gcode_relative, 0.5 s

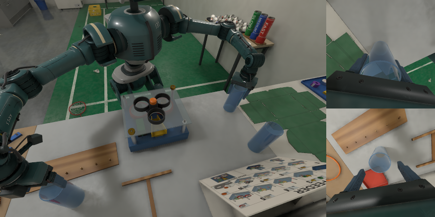R 423 -605 209, 0 0 -100, 55 84 0, 92. L 536 290 131, 0 0 -100, -94 -34 0, 72. Base. Camera 730 -407 693, -50 42 -76, 64 77 1

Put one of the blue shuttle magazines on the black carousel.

T2 G91 G1 X-13.7 Y-17.7 Z79.4 A0.0 B0.0 C0.0 S66.1
